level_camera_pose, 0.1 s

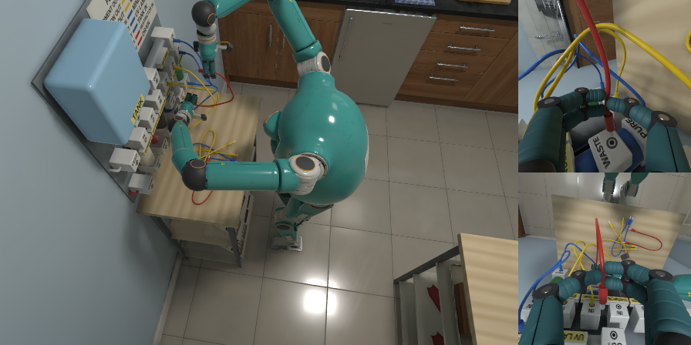R -172 859 882, -3 100 -1, 2 -1 -100, 0, tips 0 -11 131, 12 7 132, -12 6 130. L -281 1068 926, 6 46 88, -25 86 -44, 0, tips 0 11 130, 12 -6 131, -12 -5 131. Base. Camera 2109, 0 88 48, 100 0 0
R457715470497600499502499400000t500500500i500500500m500500500 L430767482506546588475586456000t500500500i500500500m500500500 B500500500

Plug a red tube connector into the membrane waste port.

Rt500506496i500495498m500497498 L429767482505547588474586456000t500492495i500505497m500506497
